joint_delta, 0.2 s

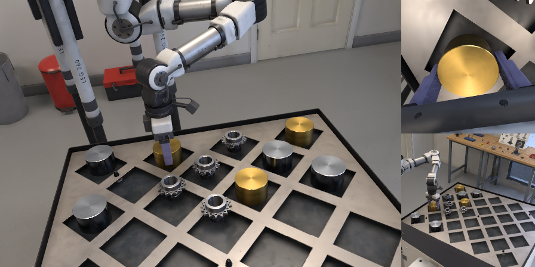R joints -57 96 94 140 95 80 31, 572 -81 24, 10 -5 -99, 90 -41 11, 75. Torso joints 679. Base. Camera 1230 -342 676, -66 37 -65, 54 83 -8

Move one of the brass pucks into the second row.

R499518455503457514499490 T501 B500500500
